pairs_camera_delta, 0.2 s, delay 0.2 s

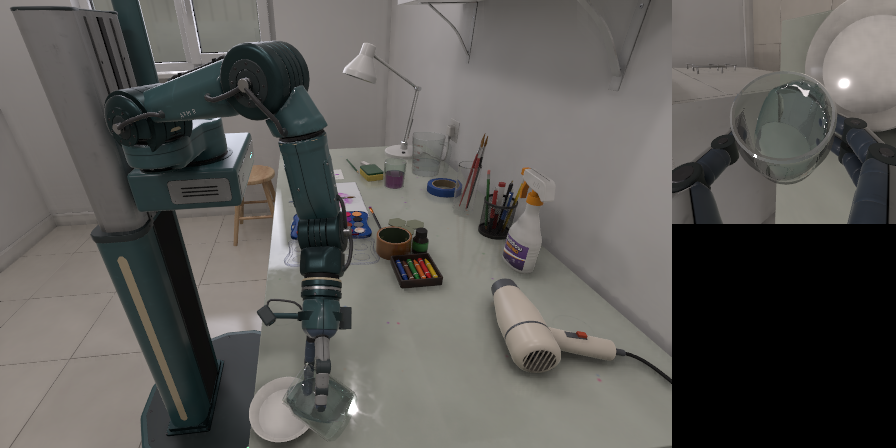R -24 229 465, -2 95 -31, -15 31 94, 59, tips 0 -37 122, 10 37 123, -10 37 123. Camera 495, -2 -87 -49

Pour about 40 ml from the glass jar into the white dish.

position x=-3 y=+3 z=-5 rotation rx=-3.2 ry=+8.8 rz=-2.6 grip=-15 thumb thumb_x=+0 thumb_y=+37 thumb_z=-12 index index_x=+0 index_y=-30 index_z=-6 middle middle_x=+0 middle_y=-31 middle_z=-7
